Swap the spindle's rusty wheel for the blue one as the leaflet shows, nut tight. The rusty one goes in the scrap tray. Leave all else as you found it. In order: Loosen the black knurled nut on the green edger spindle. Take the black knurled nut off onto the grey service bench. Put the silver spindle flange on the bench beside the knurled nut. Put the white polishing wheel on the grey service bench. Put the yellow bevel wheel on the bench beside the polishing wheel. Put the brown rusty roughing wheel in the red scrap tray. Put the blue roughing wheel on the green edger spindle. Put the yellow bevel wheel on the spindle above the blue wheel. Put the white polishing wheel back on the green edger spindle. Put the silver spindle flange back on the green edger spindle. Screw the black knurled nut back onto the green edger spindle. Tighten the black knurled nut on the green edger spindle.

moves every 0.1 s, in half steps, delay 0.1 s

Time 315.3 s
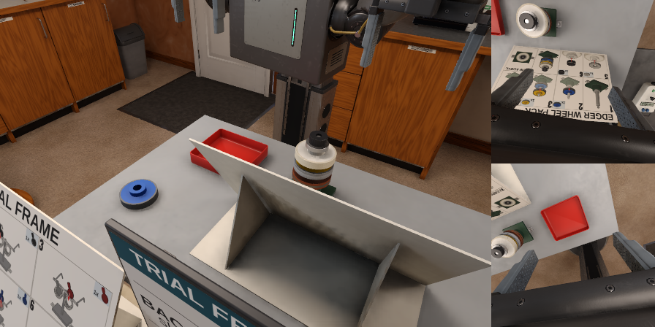C539 R475548424500600500424500566110e467476494 L557546356500600500576500435110e597480405

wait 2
L500500500500504500500
L498502501500508500500
L499504503500514500500
L497506503499520498500
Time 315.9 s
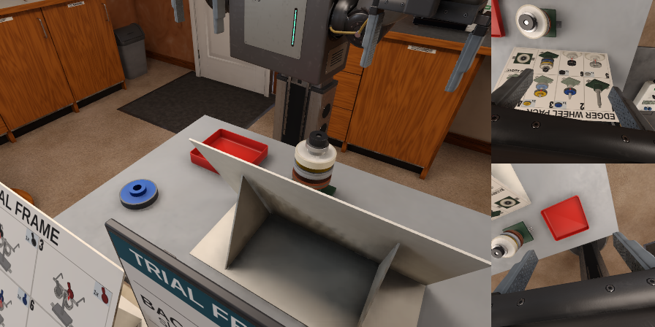C539 R475548423500600500424500566110e467477494 L557546356500600500573500432110e597480405

L497506503499526498500
L495508504499532498500e501504496
L496508506502536499500e502506493
L494512506502542499500e502506493
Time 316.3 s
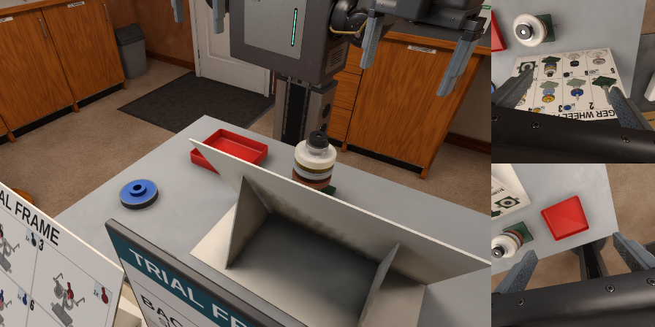C539 R475548424500600500424500566110e467477494 L556548357501600500559499419110e597480405

L494512506501548497500e501502496
L492514507501554497500e501504496
L492514507501558497500e501504496
L493518509502562499500e501504496
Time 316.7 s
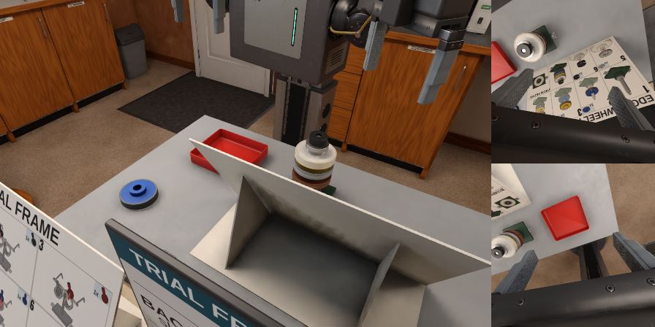C539 R475548423500600500424500566110e467476494 L555550358502600500528499404110e597480404

L491518510502568499500e501504496
L491518510504572499500e500506494
L491518510503576497500e499506492
L490520512501580497500e502504493
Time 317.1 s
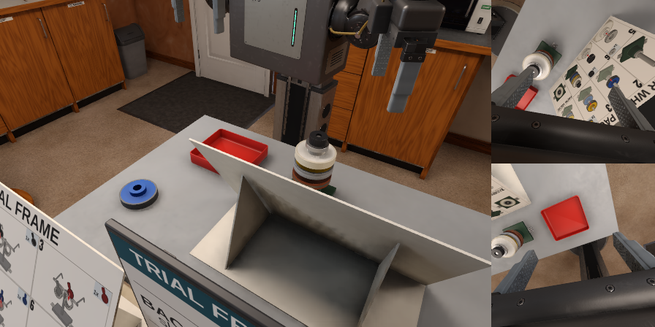C539 R475548424500600500424500566110e467477494 L553554360504600501481501402110e597481403

L488520515502584499500e502504495
L488520515504588499500e502506493
L490520514504590499500e499506492
L488524515506592498500e499506492
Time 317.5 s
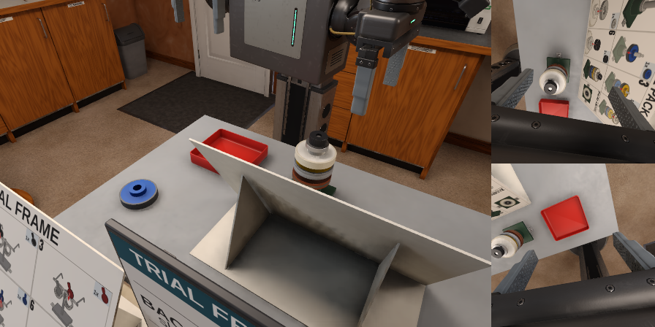C539 R475548424500600500424500566110e467477494 L551558362505600500429503430110e598482402

L489524517506594498500e500508494
L487522517506596498500e502508493
L488522519504596501500e504506492
L488522519506598500500e504506492
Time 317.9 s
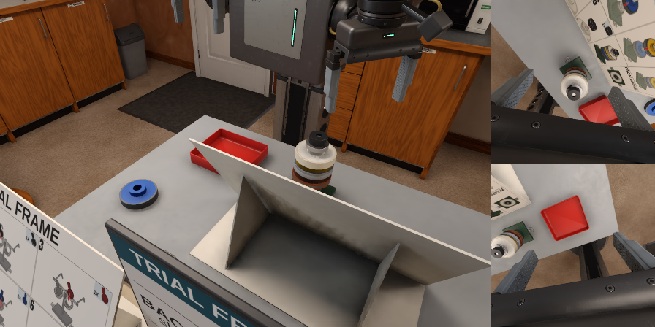C539 R475548423500600500424500566110e467477494 L549563365506600500401506488110e597484400

L490522519506600500500e502508493
L488522519506602500500e502508493
L488522521506602500500e504506492
L489522523504600501500e504506492
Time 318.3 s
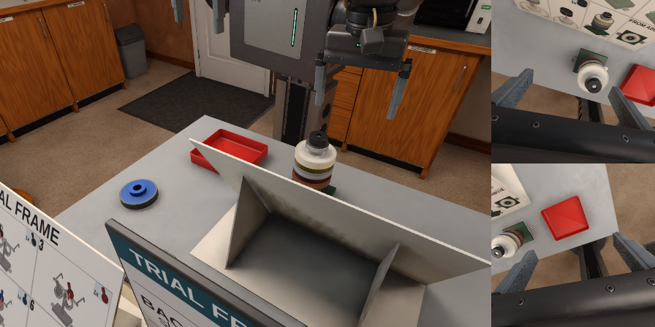C539 R475548423500600500424500566110e467477494 L546567369506600500417505555110e598485399

L489520523504598501500e504508492
L489520523504598501500e502508493
L489520523506596500500e500508494
L491520522506596500500e502508493
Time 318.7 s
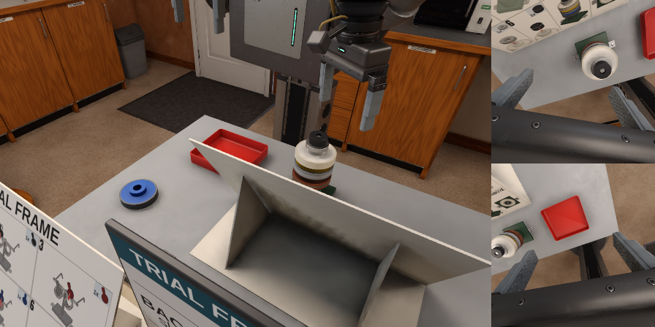C539 R475548424500600500424500566110e467477494 L544572374505600499470503595110e598486397

L491518522504592501500e502508493
L491516522505592502500e504506492
L492518524504590501500e502506493
L493516522504586501500e502506493
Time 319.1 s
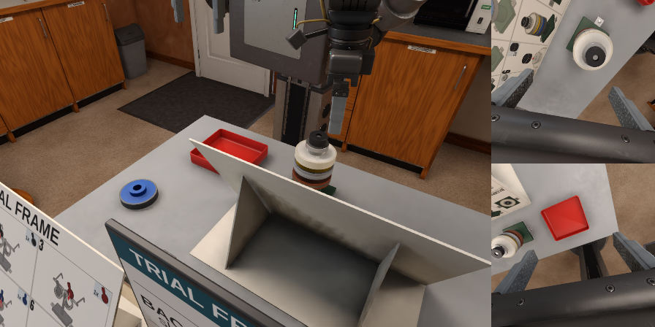C539 R475548423500600500424500566110e467477494 L542575378504600499533499594110e598488396

L493516522503582501500e502506495
L493514522505576502500e502506495
L495514521503572501500e502506495
L496512518503568501500e501506496
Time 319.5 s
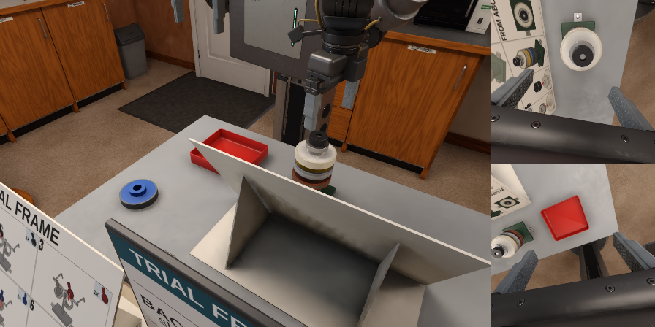C539 R475548424500600500424500566110e467476494 L541579382503600499578498562110e598489395

L496510518503566501500e501504496
L495510517503560501500e501504496
L495508517501554502500e501504496
L497508514501548502500
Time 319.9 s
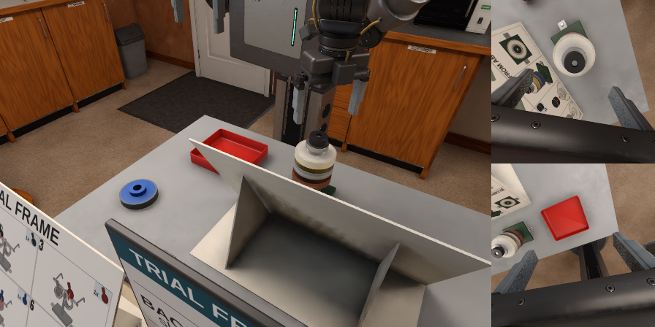C539 R475548424500600500424500566110e467476494 L540581386502600499597498522110e598490394

L498506513503544501500
L498506511503540501500
L498506511501534502500
L499504509501526502500
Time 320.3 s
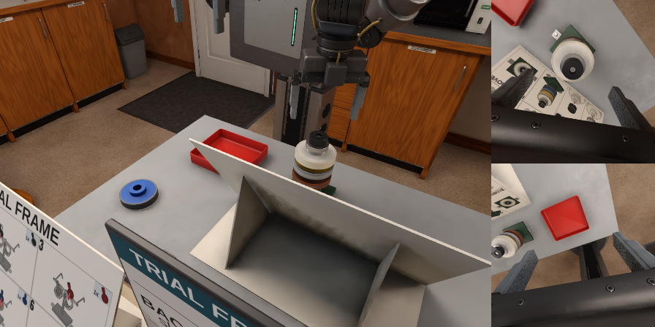C539 R475548423500600500424500566110e467476494 L540582388501600500600499492110e599490393

L498504507500520500500
L499502504500514500500
L499502503500510500500
hold
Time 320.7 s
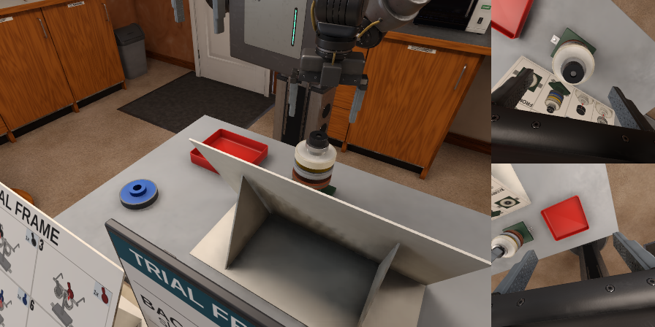C539 R475548424500600500424500566110e467476494 L539583390500600500598500479110e599490393

hold
L500504500500500500460
L500508500500500500460
L500516500500500500460
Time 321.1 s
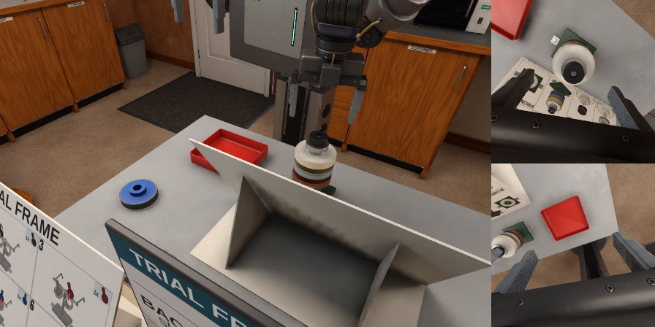C539 R475548424500600500424500566110e467476494 L539583389500600500597500478100e599490393

L499524498500500500460
L499530498500500500473
L501532497
L501532497e495522480
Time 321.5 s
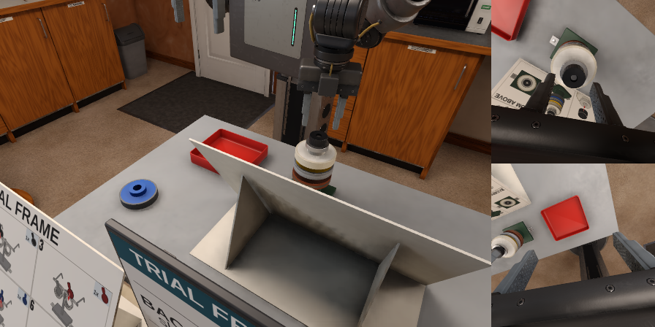C539 R475548423500600500424500566110e467476494 L539588389500600500597500478052e597492391

L501532497
L501532497
L499528498
L500520500
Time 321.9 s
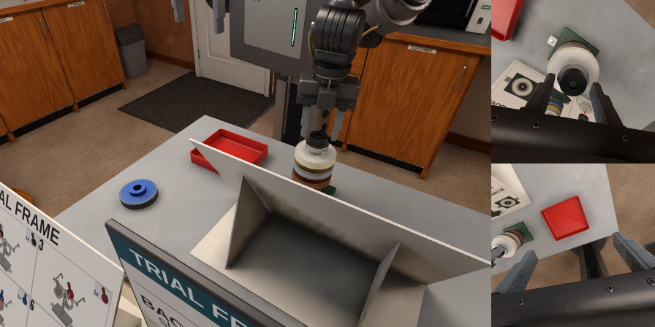C539 R475548423500600500424500566110e467476494 L539595388500600500597500478052e596496387

L500512500
hold
hold
L500500500
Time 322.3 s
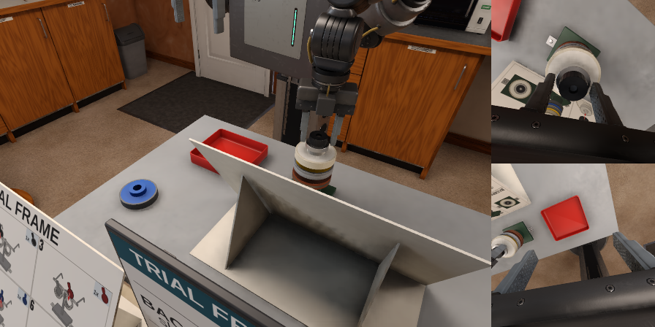C539 R475548424500600500424500566110e467476494 L540597388500600500597500478052e595498386

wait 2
L501500502500500500460
L501500502500500500460
L500500500500500500460
L500500500500500500462
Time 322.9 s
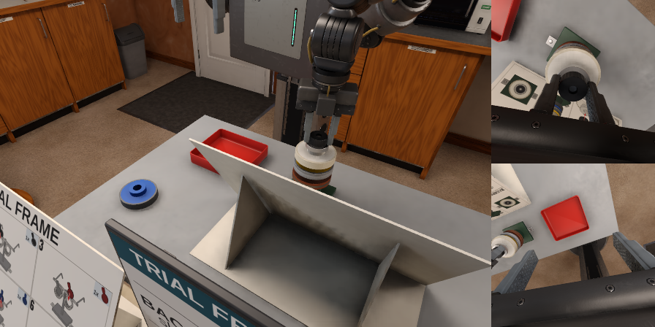C539 R475548424500600500424500566110e467477494 L540597388500600500597500478037e595498386

hold
hold
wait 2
L500498500500486500500
L500498500500468500500
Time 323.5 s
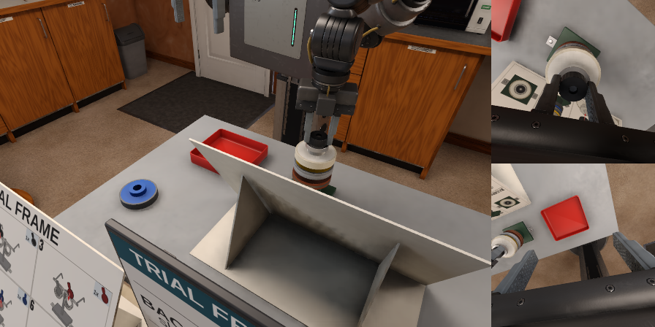C539 R475548424500600500424500566110e467477494 L540597388500600500598500478036e595498386

L500498500500446500500
L500498500500432500500
L500498500500424500500
L500498500500424500500
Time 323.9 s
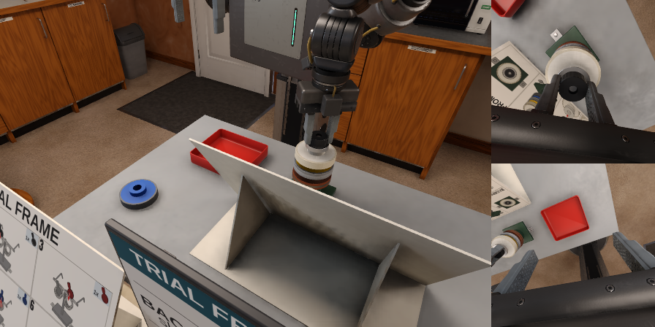C539 R475548424500600500424500566110e467477494 L540597388500600500599500515036e595498386

L500498500500424500500e502502499
L500498500500424500500
L500498500500424500500
L500498500500424500500
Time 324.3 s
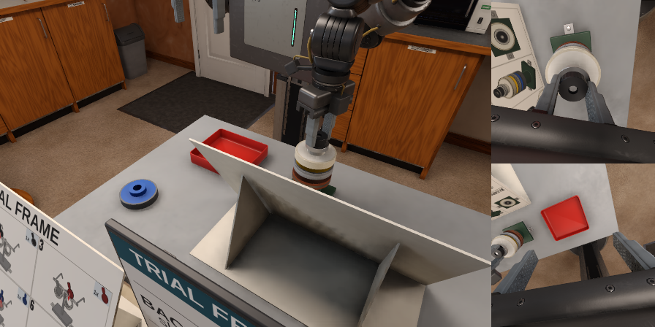C539 R475548423500600500424500566110e467477494 L540597388500600500578500563036e595498386

L500498500500424500500
L500498500500424500500
L500498500500426500500e501502497
L500498500500426500500
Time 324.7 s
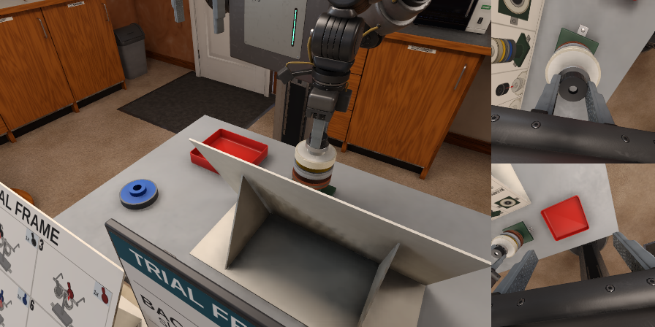C539 R475548424500600500424500566110e467477494 L540597388500600500536500593036e594497387

L500498500500424500500
L501498502500424500500
L500498500500424500500
L500498500500426500500
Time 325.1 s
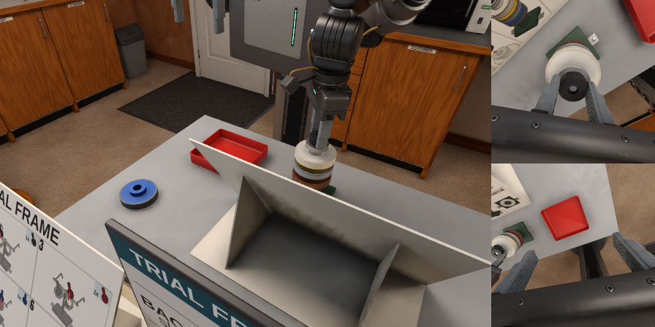C539 R475548423500600500424500566110e467476494 L540597388500600500484500599036e594497387

L500498500500424500500e502502499
L500498500500424500500
L500498500500424500500
L500498500500426500500
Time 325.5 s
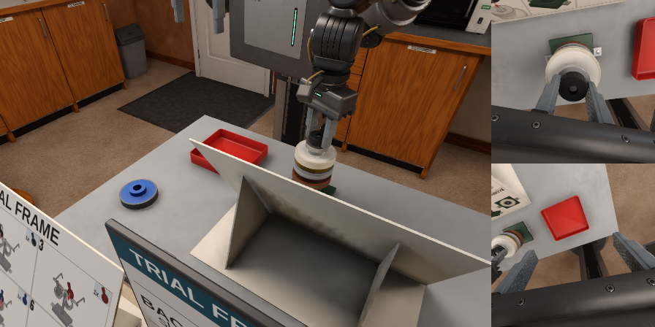C539 R475548423500600500424500566110e467476494 L540597389500600500437500578036e594497387

L500498500500424500500
L500498500500426500500
L500496500500438500500e502502499
L500496500500456500500
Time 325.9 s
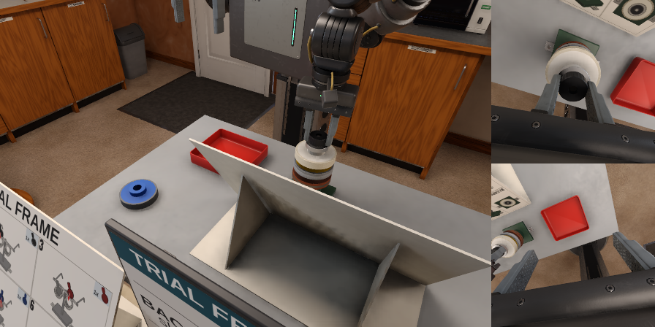C539 R475548424500600500424500566110e467476494 L540597389500600500407500537036e594496387

L500496500500476500500
L500498500500490500500
hold
hold
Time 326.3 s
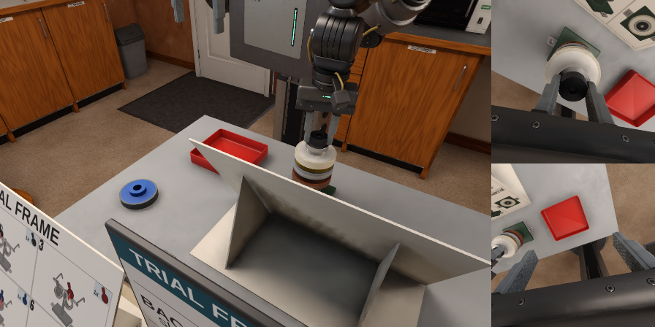C539 R475548424500600500424500566110e467476494 L540597389500600500402500522036e594497387

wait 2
L498496501500482500500e506514492
L498496501500462500500e508520487
L498496501500438500500
L498496501500420500500
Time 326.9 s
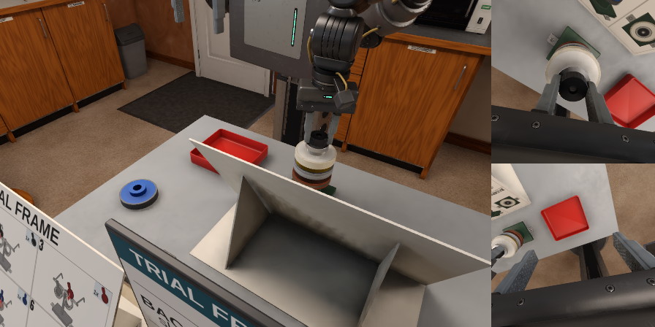C539 R475548423500600500424500566110e467477494 L540597389500600500401500510036e595499385

L500496500500410500500
L500496500500408500500
L500496500500408500500e502502499
L498496501500408500500
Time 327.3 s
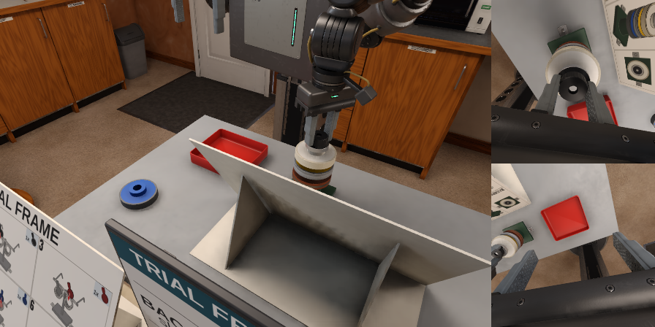C539 R475548423500600500424500566110e467476494 L540597389500600500411500454036e595499385

L498496501500408500500
L498496501500408500500
L498496501500408500500
L498494501500408500500e503500501
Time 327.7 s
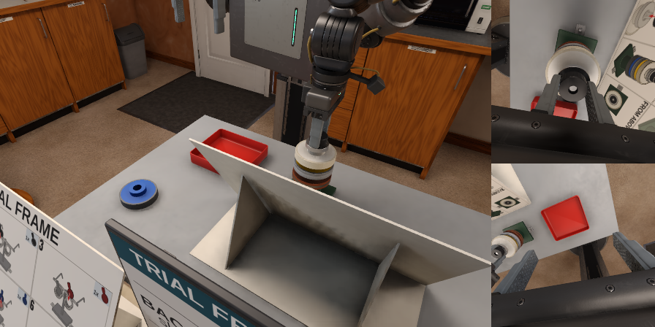C539 R475548423500600500424500566110e467476494 L540597389500600500456500410036e595499385

L498494501500408500500
L498494501500408500500
L498494501500410500500
L498494501500410500500
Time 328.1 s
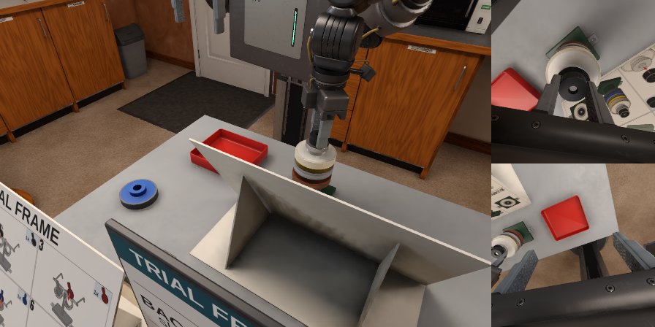C539 R475548423500600500424500566110e467477494 L540597389500600500518500402036e595499385

L498494501500426500500
L498494501500446500500e504502499
L498494501500470500500
L498494501500488500500
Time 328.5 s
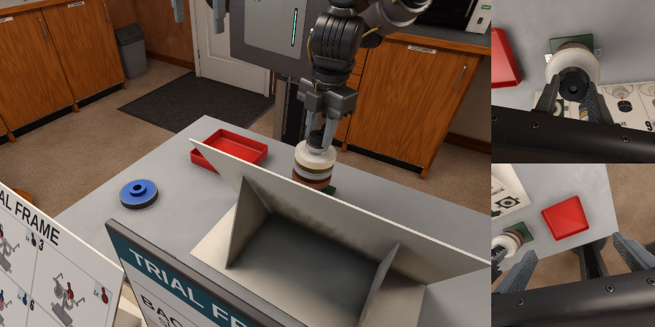C539 R475548423500600500424500566110e467477494 L540597389500600500564500423036e595499386

L498494501500498500500
hold
hold
L498496501500500500514
L498496501500504500500
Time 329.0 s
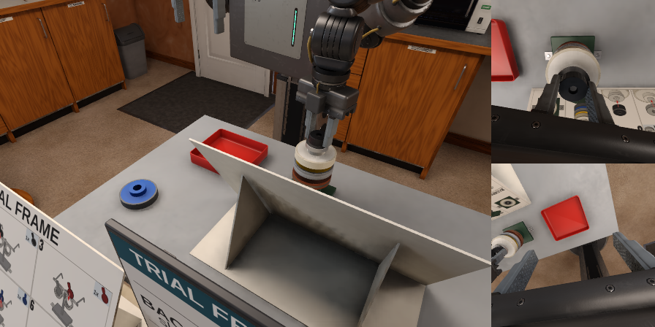C539 R475548423500600500424500566110e467477494 L540597389500600500569500427036e595499385

L498498501500522500500
L501500502500546500500
L503502501500574500500
L503500501500596500500
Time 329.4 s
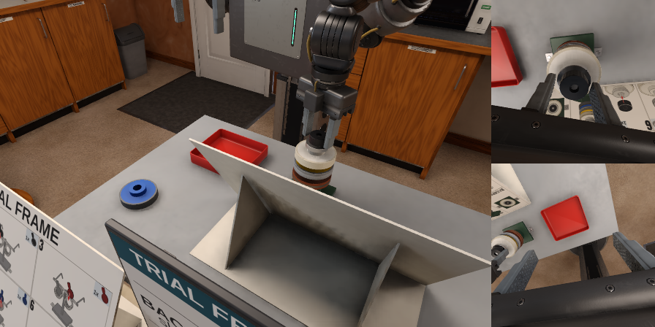C539 R475548424500600500424500566110e467477494 L539597389500600500552500415050e595499386

L500500500500606500500
L500500500500610500500e501504497
L500500500500610500500
L502500499500608500500
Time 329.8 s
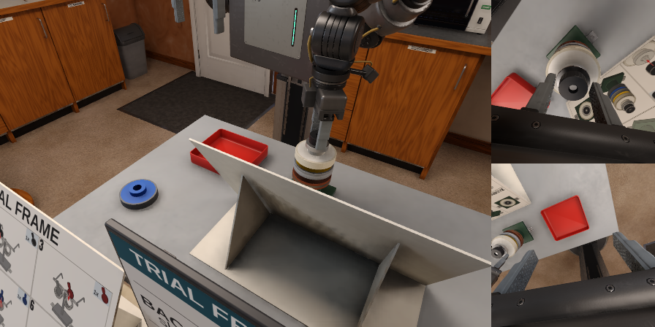C539 R475548424500600500424500566110e467477494 L539597389500600500491500400050e595499386

L500500500500608500500e499502498
L501500502500610500500
L499500503500610500500
L500500500498610501500
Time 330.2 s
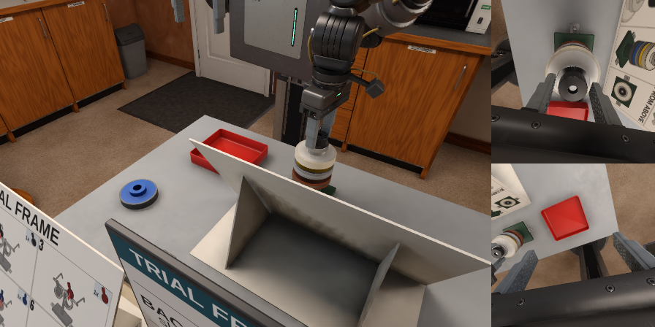C539 R475548423500600500424500566110e467476494 L540597389500600500426500433050e596499385

L500498500498610501500e501504497
L500500500500610500500
L500500500500610500500
L500500500500610500500
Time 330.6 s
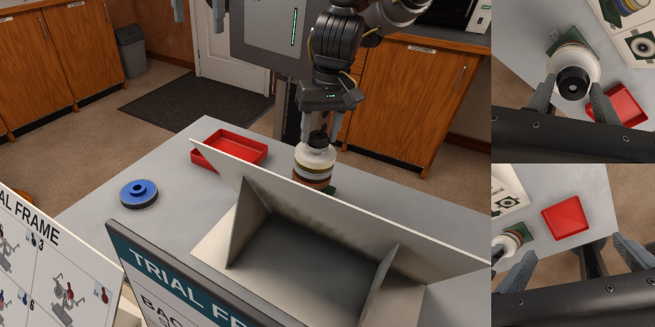C539 R475548424500600500424500566110e467476494 L540597389500600500400500503050e596500385

L498500501500610500500
L498500501500608500500e499504498
L498500501500610500500
L501500502500610500500
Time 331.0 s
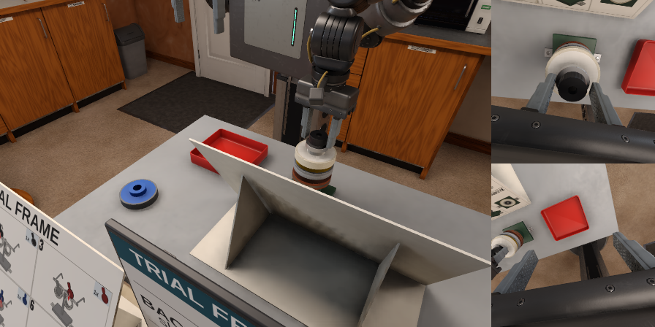C539 R475548424500600500424500566110e467476494 L539597389500600500429500570050e595499385

L501498502500610500500
L501498502500610500500e503504497
L500500500500610500500
L500502500500610500500
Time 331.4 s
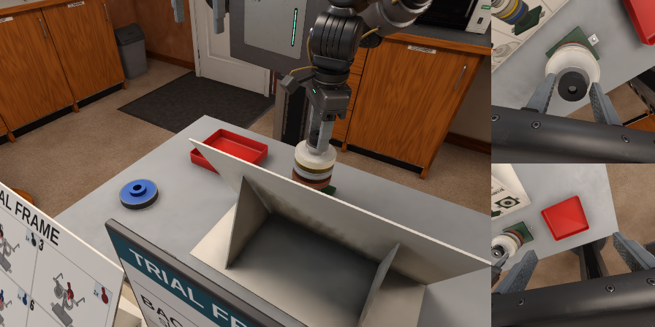C539 R475548423500600500424500566110e467476494 L539597389500600500497500600050e595499385

L502500499500610500500
L500498500500610500500
L500498500500610500500e504504499
L500500500500610500500
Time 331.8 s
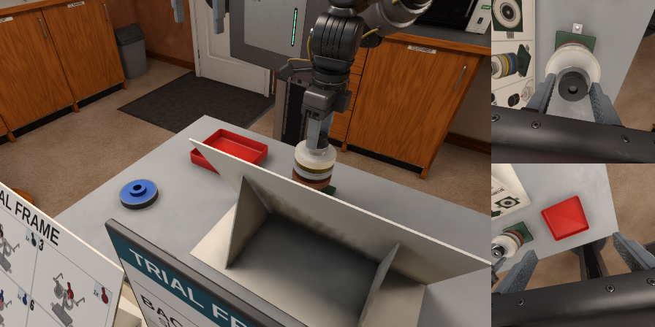C539 R475548423500600500424500566110e467476494 L540597388500600500567500574050e595500385

L500500500500610500500
L500500500500606500500
L500500500500590500500
L500500500500564500500e501504496
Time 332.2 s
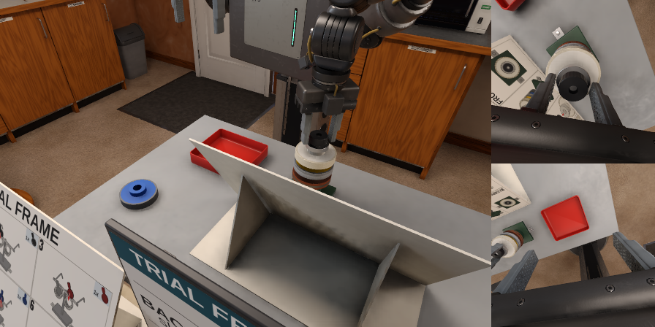C539 R475548423500600500424500566110e467477494 L539597388500600500600500508050e596500385

L498498501500536500500
hold
L500500500
hold
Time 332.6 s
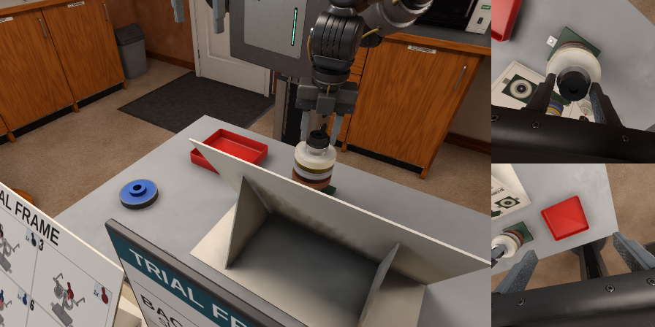C539 R475548423500600500424500566110e467476494 L539597388500600500597500477050e596500384

L500500500500498500460
L500500500500500500460
L500500500500500500460
L500500500500500500460
hold
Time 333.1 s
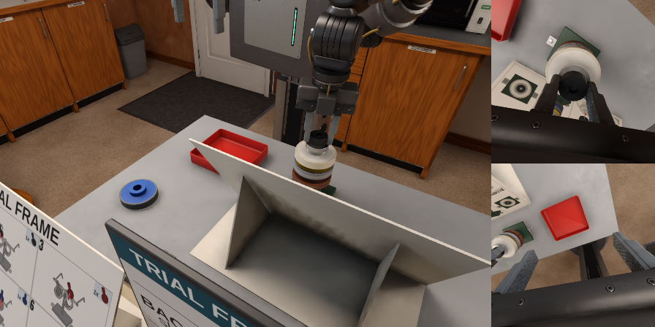C539 R475548424500600500424500566110e467476494 L539597388500600500597500478037e596500384

hold
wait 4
L499500503500480500500
L499498503500458500500
L501498502500430500500
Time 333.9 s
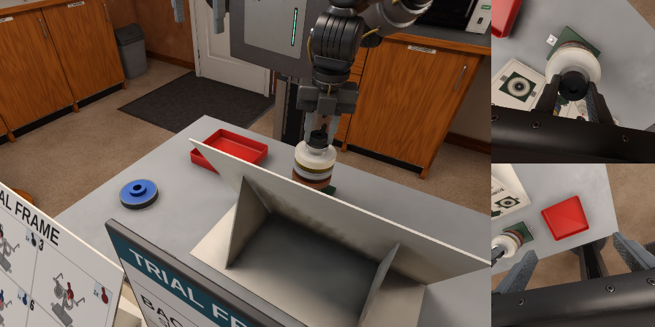C539 R475548423500600500424500566110e467476494 L539597388500600500599500486036e596500384

L501498502500410500500e502502499
L500498500500398500500
L500498500500398500500
L500498500500398500500
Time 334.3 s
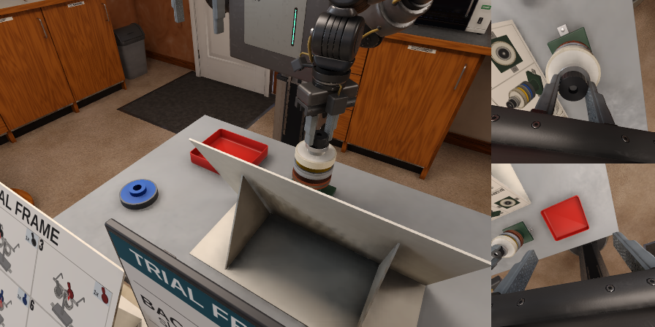C539 R475548423500600500424500566110e467476494 L540597388500600500589500546036e596500384

L498498501500398500500e502502499
L500498500500396500500
L500498500500396500500
L500498500500396500500
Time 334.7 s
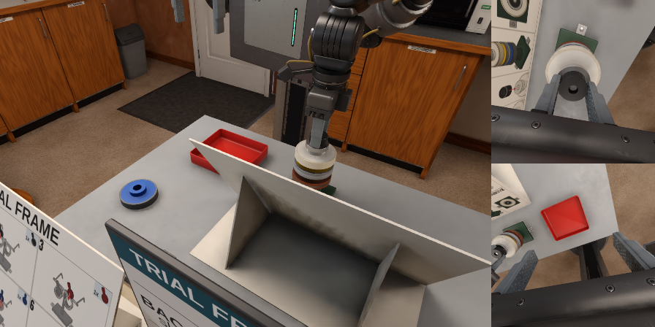C539 R475548423500600500424500566110e467477494 L540597388500600500538500593036e596500385

L498498501500398500500
L500498500500398500500e500502500
L500498500500398500500
L500498500500396500500
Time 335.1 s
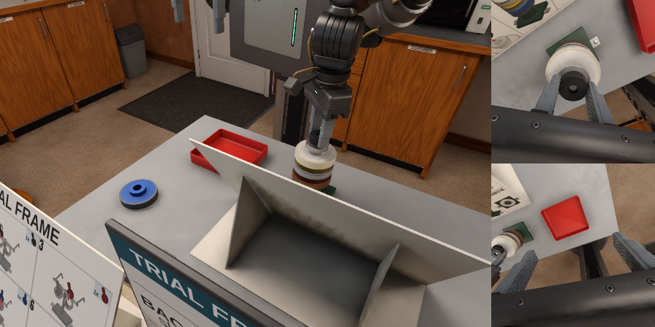C539 R475548424500600500424500566110e467477494 L540597389500600500468500595036e596500385

L500498500500398500500
L500498500500396500500e500500500
L500498500500396500500
L500498500500398500500
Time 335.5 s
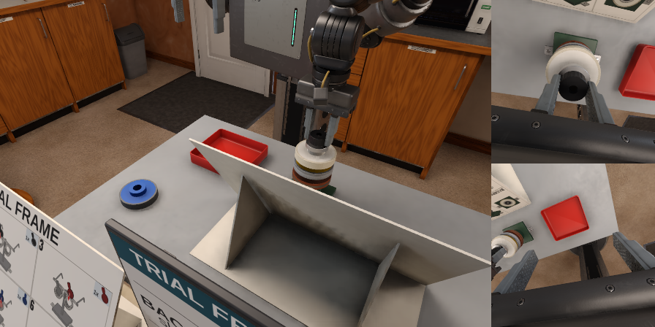C539 R475548424500600500424500566110e467477494 L540597389500600500414500551036e596499385

L500498500500396500500
L500496500500396500500e502500499
L500496500500398500500
L500496500500398500500
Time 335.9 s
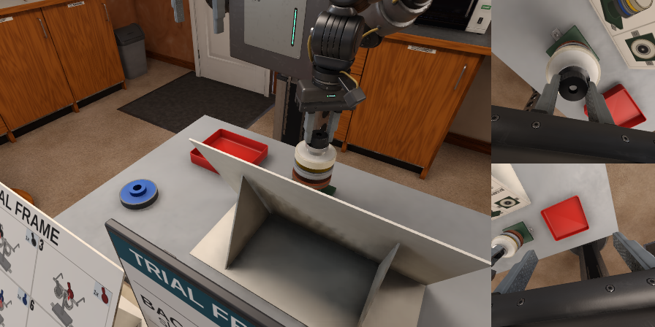C539 R475548424500600500424500566110e467476494 L540597389500600500402500482036e596499385

L500496500500398500500
L500496500500398500500e501500502
L500496500500396500500
L501496502500396500500
